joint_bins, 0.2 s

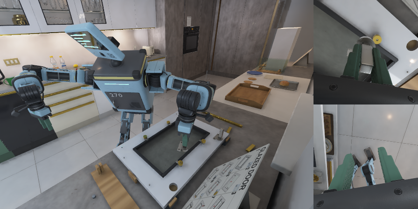R joints 147 57 -116 111 -77 83 -115, 473 -301 164, 0 0 -100, -26 -97 0, 40. L joints 102 69 -59 97 -94 106 -76, 489 452 165, 0 -1 -100, 98 -20 0, 17. Torso joints 386. Base. Camera 972 437 610, -86 -19 -47, -19 98 -5

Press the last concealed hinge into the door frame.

128 128 128 128 128 128 128 93 136 100 124 97 114 131 98 1 128 128 128 128
